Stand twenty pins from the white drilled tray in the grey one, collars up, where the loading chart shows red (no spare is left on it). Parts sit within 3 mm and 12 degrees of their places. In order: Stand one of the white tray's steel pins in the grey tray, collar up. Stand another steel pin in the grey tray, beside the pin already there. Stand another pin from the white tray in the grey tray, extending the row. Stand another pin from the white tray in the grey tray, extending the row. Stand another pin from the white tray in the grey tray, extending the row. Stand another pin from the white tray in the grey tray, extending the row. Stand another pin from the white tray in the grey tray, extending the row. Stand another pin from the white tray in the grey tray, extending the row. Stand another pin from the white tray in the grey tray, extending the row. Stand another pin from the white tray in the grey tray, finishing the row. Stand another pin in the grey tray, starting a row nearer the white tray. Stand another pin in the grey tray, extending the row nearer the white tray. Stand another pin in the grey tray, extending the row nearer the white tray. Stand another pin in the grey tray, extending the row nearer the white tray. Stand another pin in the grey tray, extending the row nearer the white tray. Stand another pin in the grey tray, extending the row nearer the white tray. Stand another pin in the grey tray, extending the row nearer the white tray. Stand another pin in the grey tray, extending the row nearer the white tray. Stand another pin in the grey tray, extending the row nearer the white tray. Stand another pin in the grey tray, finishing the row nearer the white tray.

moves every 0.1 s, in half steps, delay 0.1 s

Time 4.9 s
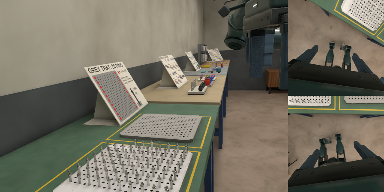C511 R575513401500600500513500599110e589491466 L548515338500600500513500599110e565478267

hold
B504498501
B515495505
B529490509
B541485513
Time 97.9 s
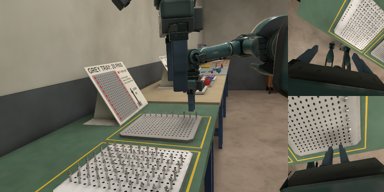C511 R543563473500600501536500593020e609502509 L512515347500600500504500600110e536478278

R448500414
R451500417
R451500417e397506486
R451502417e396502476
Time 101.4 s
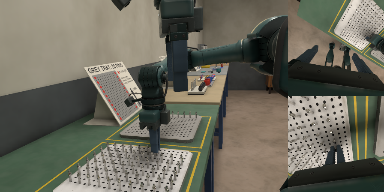C511 R504572405500600500537500593007e537510472 L512515347500600500504500600110e536478278

R503458503
R507448510
R517454522
R532468535
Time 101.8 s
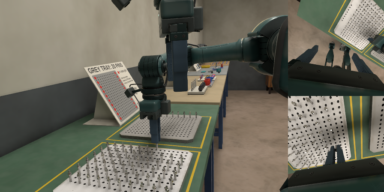C511 R505564406499600500537500593007e538507474 L512515347500600500504500600110e536478278

R546480550
R557490562
R564500569
R568506574500498497500
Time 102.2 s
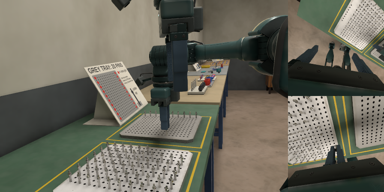C511 R516558419499600500537500593007e551505489 L512515347500600500504500600110e536478278

R568512574
R561518569
R547528554
R532536535
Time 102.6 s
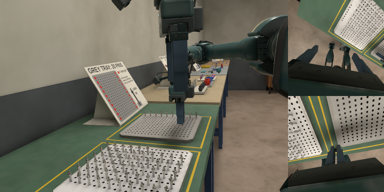C511 R530562434500600500536500593007e568506501 L512515347500600500504500600110e536478278

R515534516
R504524507
R501514501
R500508500
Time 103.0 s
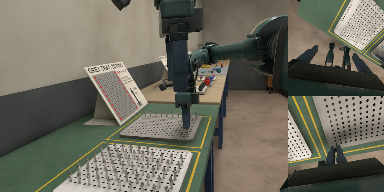C511 R533568438500600500536500593007e572508502 L512515347500600500504500600110e536478278

hold
hold
hold
R500502500
R501506501
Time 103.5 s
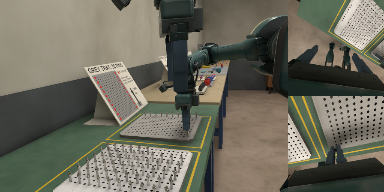C511 R533569438500600500536500593007e571508502 L512515347500600500504500600110e536478278

R501508501
R501510501
R500508500
R500504500
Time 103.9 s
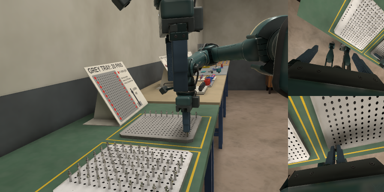C511 R533571438500600500536500593007e572508502 L512515347500600500504500600110e536478278

hold
hold
R500504500
R500508500500500500515
R499506499500500500513
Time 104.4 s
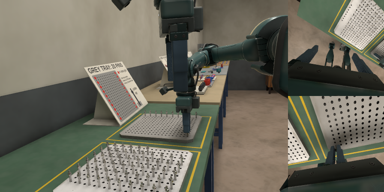C511 R533572438500600500536500593009e572509502 L512515347500600500504500600110e536478278

hold
hold
hold
hold
R501486501
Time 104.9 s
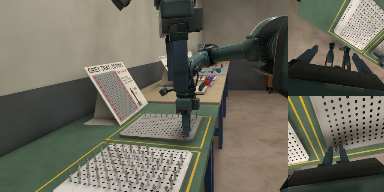C511 R533572438500600500536500593020e571509502 L512515347500600500504500600110e536478278

R500470500
R493464495e493484498
R484466488e479480492
R466476472e454492477
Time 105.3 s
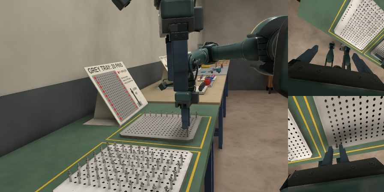C511 R532565437500600500536500593020e570506501 L512515347500600500504500600110e536478278

R448486455e435500465
R430492442
R419496433
R415498429
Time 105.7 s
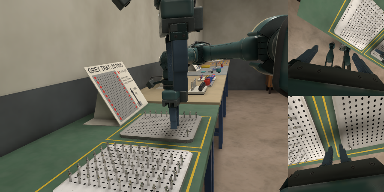C511 R517563425501600500536500593020e553506490 L512515347500600500504500600110e536478278

R415498431
R425500439500502503500
R437506446
R459510464
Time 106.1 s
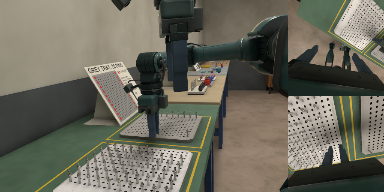C511 R501563411500600500537500593020e539507475 L512515347500600500504500600110e536478278

R478512479
R490512493
R497510497
hold
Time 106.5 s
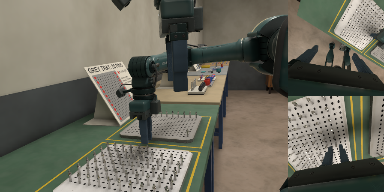C511 R498566408500600500537500593020e537508472 L512515347500600500504500600110e536478278

hold
hold
R500518503
R500534503500500500495
R500532500
